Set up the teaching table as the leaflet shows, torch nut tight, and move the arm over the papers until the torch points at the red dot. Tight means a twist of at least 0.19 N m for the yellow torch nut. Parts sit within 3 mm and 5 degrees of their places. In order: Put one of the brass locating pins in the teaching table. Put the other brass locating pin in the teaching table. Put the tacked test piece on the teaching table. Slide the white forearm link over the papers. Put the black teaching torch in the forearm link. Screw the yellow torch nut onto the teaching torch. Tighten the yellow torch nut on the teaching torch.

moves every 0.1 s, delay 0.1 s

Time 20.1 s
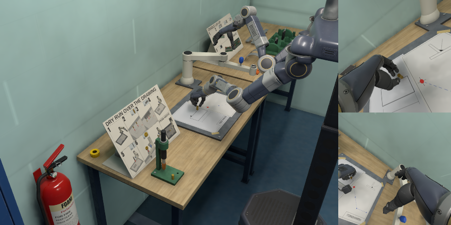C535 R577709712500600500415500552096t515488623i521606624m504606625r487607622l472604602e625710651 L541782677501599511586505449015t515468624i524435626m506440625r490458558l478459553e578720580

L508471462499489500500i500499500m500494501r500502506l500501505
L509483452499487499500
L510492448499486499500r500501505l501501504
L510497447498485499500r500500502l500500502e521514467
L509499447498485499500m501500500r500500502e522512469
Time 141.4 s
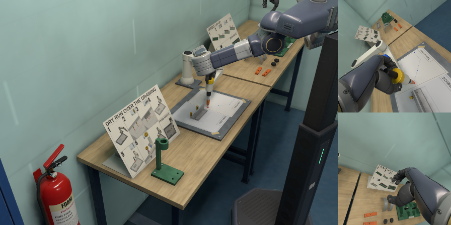C535 R651675774480594527444466576041t515519624i523574625m506575625r490540566l478539559e705701712 L556750687500600500450500413043t515482624i524424625m506424625r490459565l479461559e536679591

L501499499500511500500t501484497i499510499m500509498r500500497l501499497
L501500500500521500500m500510498e501503516
L501500500500532501500r499500497l500500498
L500500499500542501500r499500497l500500498
L501500499500549500500l500500498e505497550
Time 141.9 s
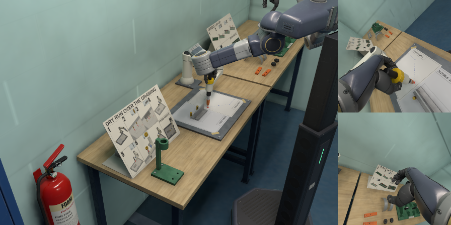C535 R651675774480594528444466576041t515519624i523574625m506575625r490540566l478539559e705701712 L556750687500600500422500438040t516480624i524425625m506425625r490459561l479460555e538681601

L501500500500553500500t500484497m500508498r500499497l500499498
L501500500500554500500
L501500499500553500500e519489560
L501500499500548501500t499484497r500499498l500499499
L501499500500541501500
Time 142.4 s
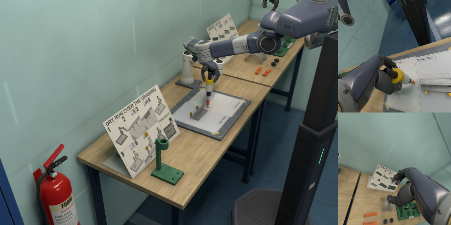C535 R650675774480594528444466576041t515519624i523574625m506575625r490540566l478539559e705701712 L556750687501600500402501521040t516481624i524425625m506425625r490459557l479460552e543677625

L501499500500531501500
L501499499500521501500
L500499499500511501500t497484497r500499499
hold
hold
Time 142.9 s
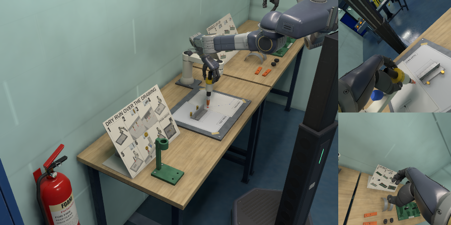C535 R651675774480594528444466576041t515519624i523574625m506575625r490540566l478539559e705701712 L557750687501600500424501565040t517480624i524425626m506425625r490458556l478459551e550675638

L501500499500499500500t497489498i499507499m500506499
L501500499500496500500t499497500i500502500m500502500
L501499499500487500500t501501500i500499500m500499500e495498494
L500500499500478501500t501502500i500498500m500498500
L499500499500467501500t501503500i500496500m500497500
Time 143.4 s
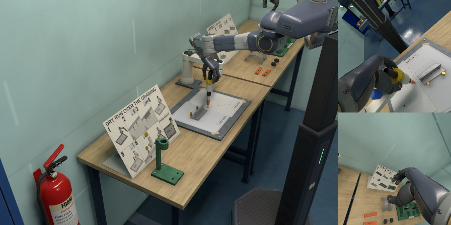C535 R651675774480594528444466576041t515519624i523574625m506575625r490540566l478539559e705701712 L557750687500600500419501559043t516482624i524424626m506424626r490457556l478459551e549674636

L499500498501458500500t500505500i500496500m500496500r500501501
L499500497501454499500t499506500i500495500m500495500r500501502l500501504e481508454
L499499497501452500500t499505500r500502506l500501503
L500499497500451500500t499503500r500501504l501502506
L500499497500451500500l501501504e493509449
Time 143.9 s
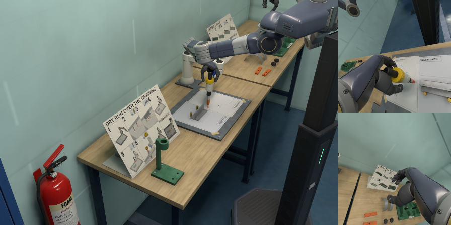C535 R650675774480594527444466576041t515519624i523574625m506575625r490540566l478539559e705701712 L556750687499600500401499486055t516488624i524417626m506418625r490459558l478460554e540678615

L500499498501451500500m501499500r500502503l501501504e495502453
L501499498501453500500r500502503l500500502
L501499498501460500500r500501503l500500502e496491472
L501499498501469500500
L501499498501482499500r500499501
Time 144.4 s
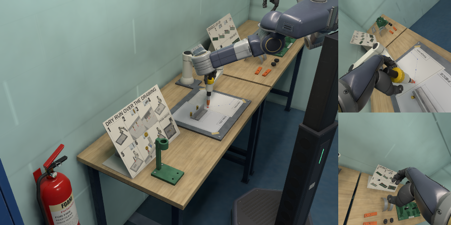C535 R651675774480594528444466576041t515519624i523574625m506575625r490540566l478539559e705701712 L556750687500600500446500416057t516489624i524417626m507417625r490461564l479461559e536678592

Lr500499501
L501500499r500499501
Lr500499502
Lt499496500i500504500m500504500
Lt499488500i500512500m500512500
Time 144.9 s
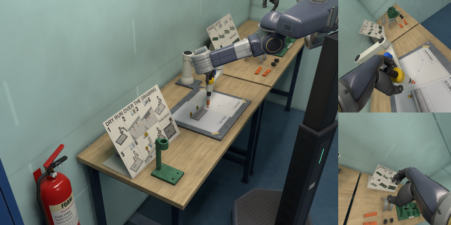C535 R650675774480594528444466576041t515519624i523574625m506575625r490540566l478539559e705701712 L556750687501600500460501408057t516489624i524417626m507417625r490460566l479461560e536676589

hold
Lt500496500i499501500m500502500r500500499
Lt501495499i499501499m500501499r500500498l500500498
Lt501487498i499505499m499504498r500500497l501500497
L501500499500501500500t501485497i499507499m499506498r500500497
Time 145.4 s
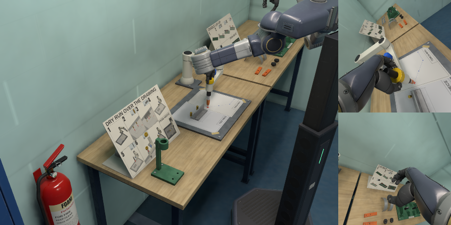C535 R651675774480594528444466576041t515519624i523574625m506575625r490540566l478539559e705701712 L556750687500600500460501408041t515480624i524423626m506424625r491459565l479461558e536676589

L501500499500508500500t501484497i499511499m500510498r499500497l501499497
L501500499500516500500i499511498m500510498r499500497
L501500500499526501500r500500497l500500498
L501500499499535501500r500500497l500500498e502506527
L501500499500541500500m500508498l500500498
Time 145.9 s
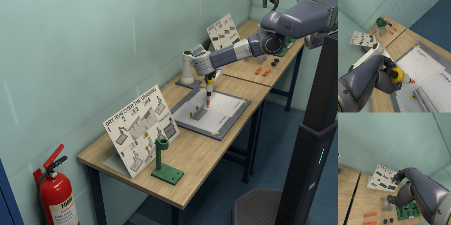C535 R651675774480594528444466576041t515519624i523574625m506575625r490540566l478539559e705701712 L556750687500600500435499424039t516480624i523424625m506426625r490460561l479460555e537679593

L501500499500544500500t499484497r500499497l500499498e504499543
L501500498500546500500
L501500498500546500500e510492552
L501500499500545500500t500483496r500499498l500499498
L501500499500544500500
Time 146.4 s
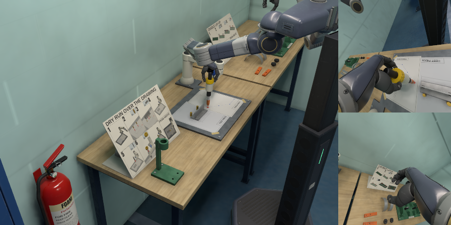C535 R651675774480594528444466576041t515519624i523574625m506575625r490540566l478539559e705701712 L556750687500600500400500496040t514480624i523424625m506426625r490459557l478459552e540678615

L501499499500541500500e519491546
L501499499500536500500
L501499499500527501500
L501499499500518501500
L500499499500509500500
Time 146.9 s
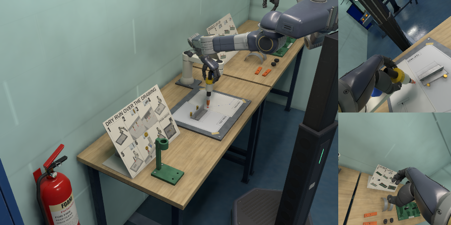C535 R651675774480594528444466576041t515519624i523574625m506575625r490540566l478539559e705701712 L557750687500600500418500557039t515480624i524424625m506426625r490458556l478458551e548675635

L500499499500503500500
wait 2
Lt499492499i500505500m500504499
Lt500501500i500501500m500501500
Lt500502500i500499500m500499500
Lt500503500i500497500m500497500
Lt500503500i500496500m500496500
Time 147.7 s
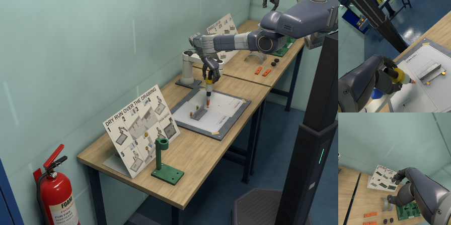C535 R651675774480594528444466576041t515519624i523574625m506575625r490540566l478539559e705701712 L557750687500600500421500561043t515482624i524423626m506425626r490458556l478458551e550674637

Lt500507500i500493500m500493500r500501502l500501501
Li500496500r500501506l501503503
Lr500501505l501502505
hold
Lr500500502l500500502
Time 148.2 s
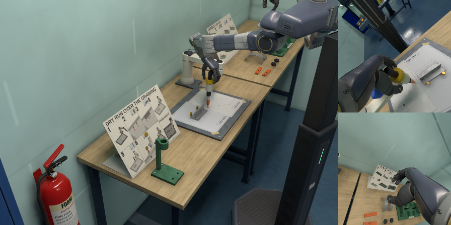C535 R651675774480594527444466576041t515519624i523574625m506575625r490540566l478539559e705701712 L557750688500600500421500561056t515489624i524417626m506417626r490459561l479461555e550674637

L501500498500499500500r500500502l500500503
L501500498500498500500
L500500498500492500500r500500502l500500503
L500499498500484500500r500500502
L500499498500474500500e488502480
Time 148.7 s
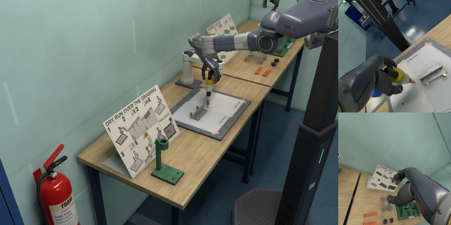C535 R651675774480594527444466576041t515519624i523574625m506575625r490540566l478539559e705701712 L557750688500600499416500554057t515489624i524417626m506417625r490459564l478461558e549675636

L500500498501465500500r500500502
L499499498501458500500
L499499498500455500500e485509454
L499499497500454500500
L500499497501454500500e490506452
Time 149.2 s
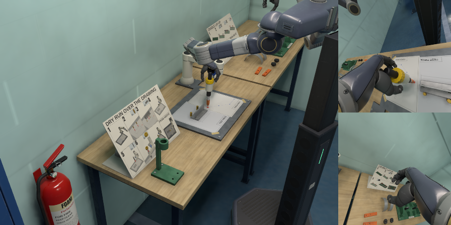C535 R650675774480594527444466576041t515519624i523574625m506575625r490540566l478539559e705701712 L556750687499600499401499485057t515489624i524417626m506417625r490459566l478461559e540678617

L500499498501454500500
L500499498501454499500e496500459
L500500498501458499500
L500499498500466500500
L501499498500477500500
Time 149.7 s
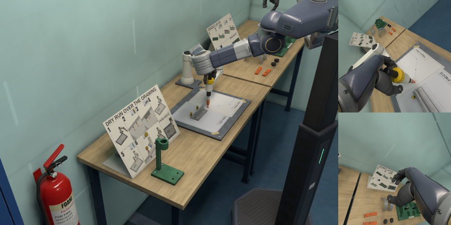C535 R651675774480594528444466576041t515519624i523574625m506575625r490540566l478539559e705701712 L556750687500600500444500417057t515489624i524417626m506417625r490459566l478461559e536679594

L501499499
hold
L501500499500500500500
hold
hold
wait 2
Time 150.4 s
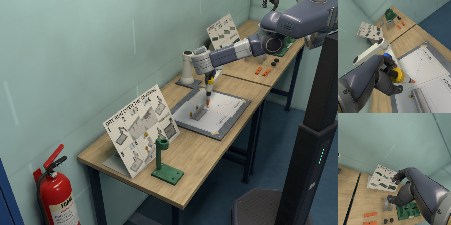C535 R650675774480594528444466576041t515519624i523574625m506575625r490540566l478539559e705701712 L556750687500600500456500410057t515489624i524417626m506417625r490459566l478461559e536677590

L501499499
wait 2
Lt500491500i500508500m500509500
L501499499t500488500i500512500m500512500
Lt500493500i500508500m500507500
Lt501493499i499503499m500503499r500500499
L501500498t502480496i499508498m500508497r500500497l501500498
Lt503468491i498514497m500514495
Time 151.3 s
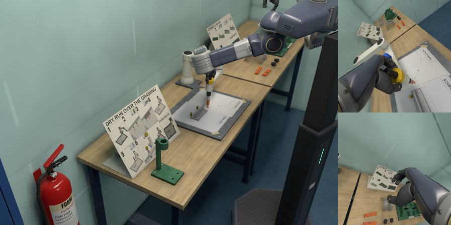C535 R651675774480594528444466576041t515519624i523574625m506575625r490540566l478539559e705701712 L556750687500600500456500410043t515482625i524424626m506425626r490459566l478461559e536677590

L501499499500504500500t503468490i498515497m500515495r500500497l501499497e499499504
L501499499500511500500t504467489i498518496m500518494r499500497e500502507
L501499499500520500500l500500498
L502499499500529500500t502471491i499517496m500516495r500500497l500500498
L502499499500536500500t501479495i499513498m500512497l500500498e503506530
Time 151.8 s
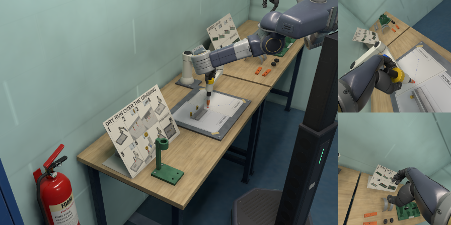C535 R650675774480594528444466576041t515519624i523574625m506575625r490540566l478539559e705701712 L556750687500600500442500419039t516479624i524424625m506425625r490459561l479460556e536678593

L502499499500540500500t500481495i499512498r500499497l500499498
L502499499500539500500t499479495i499513498l500499498
L502499498500533500500t498478495r500499497l500499498e505495536
L502499497500524500500t496476494i499515497r500499498l500499498
L501499496500515500500
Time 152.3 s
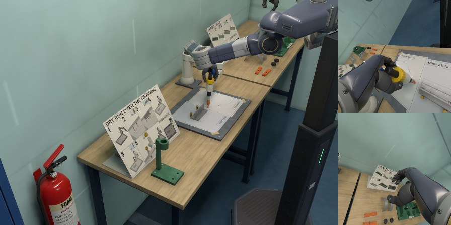C535 R650675774480594527444466576041t515519624i523574625m506575625r490540566l478539559e705701712 L557750688500600500403500475038t519479624i523424625m505428625r490458557l478459552e539679612

L501499496500508500500t494477493m501508497r499499499
hold
Lt493478494i500514497
Lt493476493
hold
Lt493475493i500515497m501509497r500499500
Lt493475493
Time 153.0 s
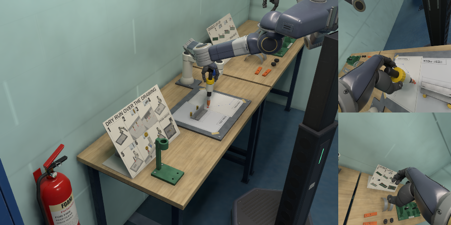C535 R651675774480594527444466576041t515519624i523574625m506575625r490540566l478539559e705701712 L557750687501600500401501484038t518480624i524424625m505428625r490457556l478458551e539679614

Lt496487498i500507499m500505499
L501498496t501500500i499500500m499500500r500501500
Lt500501500i500498500m500498500
Lt501502500i500497500m500497500
L500499497t501502500i500496500m501496500
L500500496t500508500i500493500m501491500r500501502l500501501
L500501496t498507500i500496500m501491500r500503503l501503503
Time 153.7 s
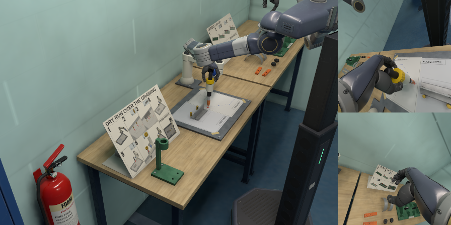C535 R651675774480594528444466576041t515519624i523574625m506575625r490540566l478539559e705701712 L557750687501600500401501485045t518483625i523421625m505425625r490458556l478458551e539678614

Lt497505500m501495500r500501506l501502505
Ll501501503
Lr500500503l500500502
Lr500500502l500500502
Lt499491500i500508500m500508500r500500504l500500504
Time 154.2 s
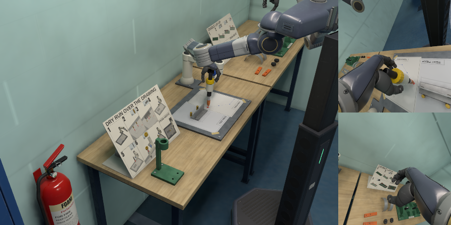C535 R650675774480594528444466576041t515519624i523574625m506575625r490540566l478539559e705701712 L557750686500600500401500485058t516490625i523417625m506417625r490460562l478461556e539679613

Lt499488500i500512500m500512500
Lt500489500i500511500
Lt500497499i500501500m500502499
Lt501489498i499503499m500504498r500500497l501500498
Lt502480495i499507498m500508497
L499499500t502480495i499509498m499509497l501499497
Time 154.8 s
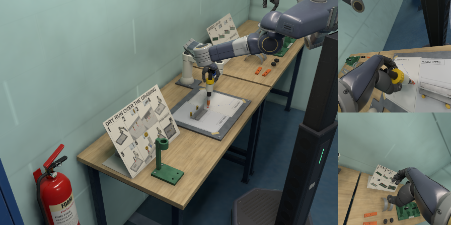C535 R651675774480594528444466576041t515519624i523574625m506575625r490540566l478539559e705701712 L557750686500600500401500485042t515482624i524424626m506424625r490460566l478461559e539679613

L499499502t502478495i499512498m499513497r500500497l501499497
L499499503i499513498m499514497
Lt501479495r500500497l500500498
Lm500512497r500500497l500500498
hold
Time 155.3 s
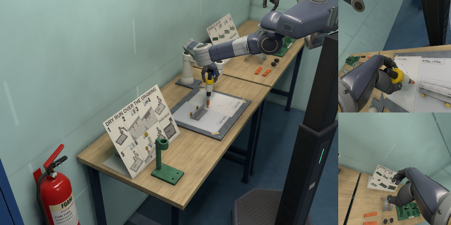C535 R651674774480594528444466576041t515519624i523574625m506575625r490540566l478539559e705701712 L556750687501600500401501485039t516480624i525426625m505426625r490460561l479460555e540679614

Lt500478495r500499497l500499498
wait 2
L501498500t500489498i499506499m500506499
Lt500499500i500499500m500501500r500501501l500501501
L500498501t500501500i500498500m500498500
L500497500t500502500i500497500m500497500
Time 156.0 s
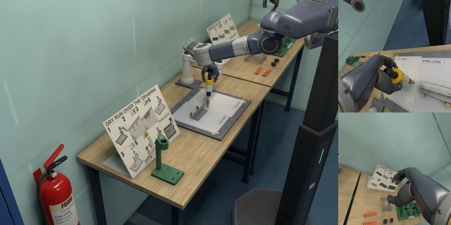C535 R650675774480594528444466576041t515519624i523574625m506575625r490540566l478539559e705701712 L556750687501600500401500485042t516482624i525425625m505425626r490459558l478460553e539679614

L501490499t500503500i500497500m500496500
L501482499t500508500i500493500m500493500r500500502l501500502
L501472499t499514500i499487500m500487500r500500503l501501502e494483500
L501464498t499512500i499489500m501489500r500501503l501502503
L500458496500499500500i499494500r500500502l500501503
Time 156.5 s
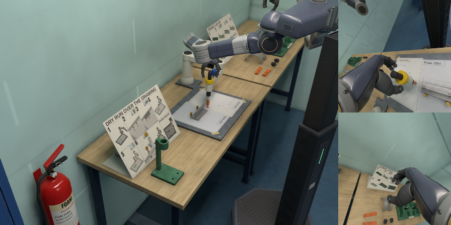C535 R651675774480594528444466576041t515519624i523574625m506575625r490540566l478539559e705701712 L556741687500600500401500485064t515493625i525413626m506414626r490460561l479461555e538675613

L501458493500497500500t500502500r500500502l500500502
L501463484500492500500r500500502l500500502e492484476
L501471475500486500500r500500502e492487464
L501481470500483500500r500500502l500500502e495492456
L501489468500483499500e498495457
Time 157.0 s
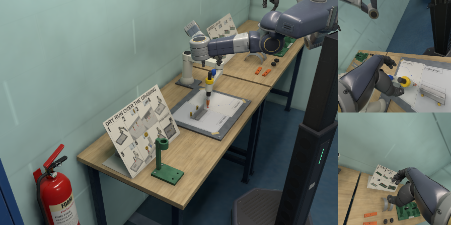C535 R651675774480594527444466576041t515519624i523574625m506575625r490540566l478539559e705701712 L556722680500600500405500470072t515497625i524410626m506410626r490460564l479462558e533665601

L501493470500484499500r500500502e501496460
L501496474500485500500r500499501e504499463
L501497481500489500500
L502498487500493499500
L502499494
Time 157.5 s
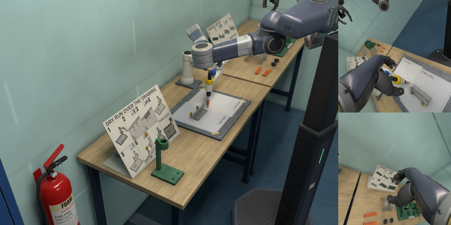C535 R650675774480594528444466576041t515519624i523574625m506575625r490540566l478539559e705701712 L557719666500600500416501446072t515497625i524410626m506410626r490460566l478461559e534664578

L501500498499499500500
hold
hold
hold
hold
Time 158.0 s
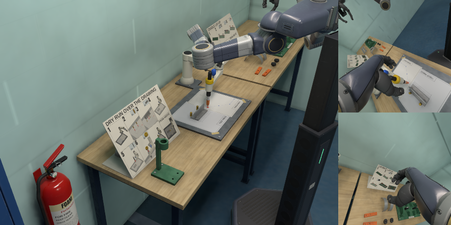C535 R650675774480594528444466576041t515519624i523574625m506575625r490540566l478539559e705701712 L557719666500600499416500445072t515497625i524410626m506410626r490460566l478461559e534664578

hold
hold
hold
hold
hold
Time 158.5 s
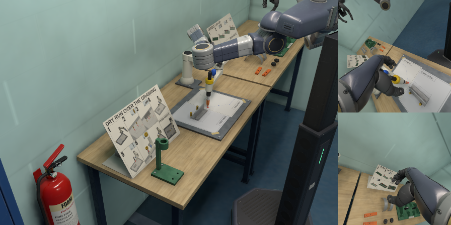C535 R650675774480594528444466576041t515519624i523574625m506575625r490540566l478539559e705701712 L557719666500600500416500445072t515497625i524410626m506410626r490460566l478461559e534664578

done
